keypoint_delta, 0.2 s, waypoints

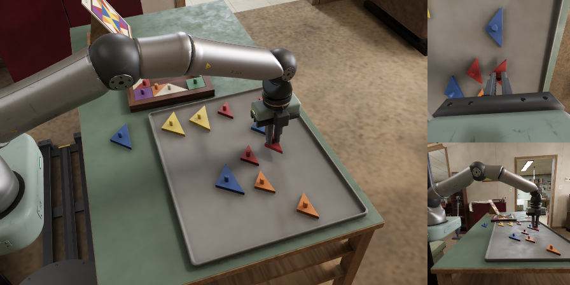R 120 744 747, 0 100 0, 95 0 30, 11. Base. Camera 800, -3 71 70, 100 5 0

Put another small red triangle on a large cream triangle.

R489478511510501504490500496
